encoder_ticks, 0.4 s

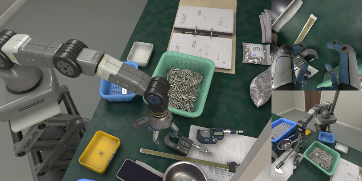R joints 49 76 34 0 67 -89, 389 -416 64, 4 -5 -100, 76 65 0, 70, tips 0 -42 123, 42 0 123, 0 41 123, -41 0 123. Torso joints 205. Camera 149 -791 863, 24 58 -78, 88 -47 -7
2600,2910,2430,2048,2811,1038,70,0,-42,123,42,0,123,0,41,123,-41,0,123,205

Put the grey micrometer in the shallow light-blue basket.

2587,2979,2389,2048,2780,1051,71,0,-43,123,42,0,123,0,42,123,-42,0,123,205
